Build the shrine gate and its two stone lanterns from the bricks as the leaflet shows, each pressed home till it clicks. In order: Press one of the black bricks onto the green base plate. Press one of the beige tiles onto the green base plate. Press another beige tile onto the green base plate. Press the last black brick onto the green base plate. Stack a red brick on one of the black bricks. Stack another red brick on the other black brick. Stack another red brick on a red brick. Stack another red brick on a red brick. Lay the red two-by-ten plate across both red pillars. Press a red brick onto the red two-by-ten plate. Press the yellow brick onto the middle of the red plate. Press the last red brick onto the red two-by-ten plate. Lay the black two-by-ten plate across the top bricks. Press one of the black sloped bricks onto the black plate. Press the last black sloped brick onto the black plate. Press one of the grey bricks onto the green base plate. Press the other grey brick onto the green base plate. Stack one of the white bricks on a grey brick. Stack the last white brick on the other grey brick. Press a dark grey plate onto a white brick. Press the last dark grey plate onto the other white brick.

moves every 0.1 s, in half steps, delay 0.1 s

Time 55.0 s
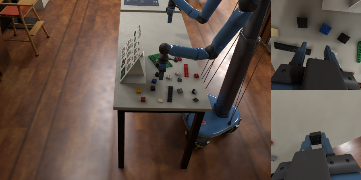C543 R585773778500600500535500594030e643736727 L552784590500600500511500599052e630733598

L495520408500510500500
L495522411500508500500
L498524421499506502500
L497526431
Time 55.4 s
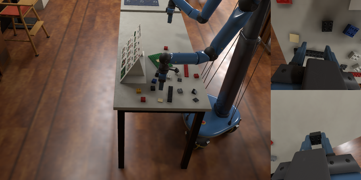C543 R585773778500600500535500594030e643736727 L551789569500600501519499598052e627731590

L496528444
L495528454
L498528466
L497528476
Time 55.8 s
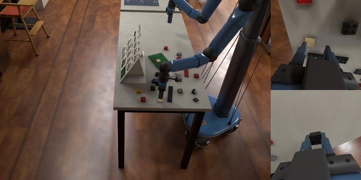C543 R585773778500600500535500594030e643736727 L550795556500600500520500598052e624729585

L498526487
L500518494
L501510498
hold
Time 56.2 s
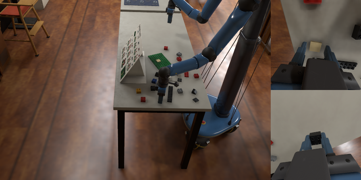C543 R585773778500600500535500594030e643736727 L550801552500600500520500598052e622727583

hold
L502498501500500500460
L502500501500500500460
L500500500500500500460
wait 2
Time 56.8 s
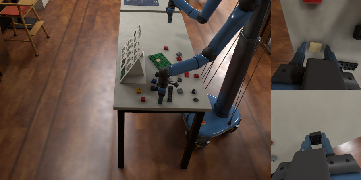C543 R585773778500600500535500594030e643736727 L550801552500600500520500598045e622727583

L500500500500500500462
hold
hold
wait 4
L502482501
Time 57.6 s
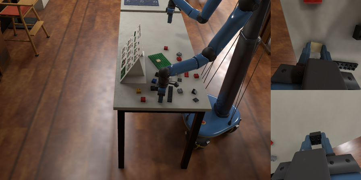C543 R585773778500600500535500594030e643736727 L550801552500600500520500598031e622727583

L502462504500498500500
L502448515500494500500
L504440532500488500500
L507448556501480498500
